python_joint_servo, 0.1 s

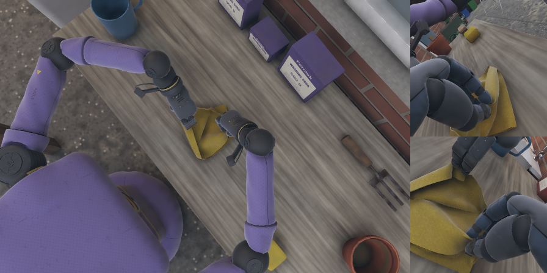R joints 105 14 -77 67 105 -73 -35, 617 -3 46, -1 -4 -100, 7 100 -4, 0, tips 17 32 107, 26 46 108, 7 46 108. L joints 102 41 -76 97 118 -64 -40, 538 95 61, -1 -18 -98, 4 98 -18, 0, tips 17 -33 105, 26 -46 106, 7 -46 106. Torso joints 177. Camera 472 -88 1041, 8 11 -99, 77 -64 -1
right.servo_j([1.832, 0.244, -1.352, 1.167, 1.827, -1.266, -0.603])
right.gripper.move(0.000)
right.move_thumb(0.017, 0.032, 0.107)
right.move_index(0.026, 0.046, 0.108)
right.move_middle(0.007, 0.046, 0.108)
left.servo_j([1.777, 0.716, -1.326, 1.697, 2.058, -1.119, -0.701])
left.gripper.move(0.000)
left.move_thumb(0.017, -0.033, 0.105)
left.move_index(0.026, -0.046, 0.106)
left.move_middle(0.007, -0.046, 0.106)
torso.move(0.177)

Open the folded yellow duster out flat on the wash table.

right.move_thumb(0.017, 0.031, 0.105)
right.move_index(0.026, 0.050, 0.106)
right.move_middle(0.007, 0.051, 0.107)
left.move_thumb(0.017, -0.038, 0.103)
left.move_index(0.026, -0.041, 0.104)
left.move_middle(0.007, -0.044, 0.105)
